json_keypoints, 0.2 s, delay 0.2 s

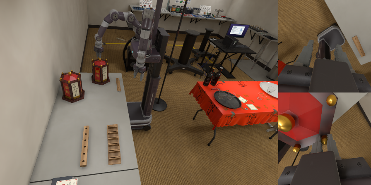R 487 -112 244, 0 0 -100, 84 -54 0, 17. L 147 425 340, 0 0 -100, 70 -71 0, 56. Base. Camera 435 1521 1105, -22 -74 -63, -98 18 13
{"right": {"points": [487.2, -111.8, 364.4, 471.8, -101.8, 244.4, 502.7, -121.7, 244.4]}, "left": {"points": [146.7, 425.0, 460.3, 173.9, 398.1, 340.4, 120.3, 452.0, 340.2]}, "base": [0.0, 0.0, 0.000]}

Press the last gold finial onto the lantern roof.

{"right": {"points": [485.9, -111.7, 348.3, 477.8, -106.1, 228.3, 494.8, -117.1, 228.3]}, "left": {"points": [145.0, 425.3, 460.4, 172.2, 398.3, 340.5, 118.7, 452.2, 340.3]}, "base": [0.1, 0.1, 0.000]}
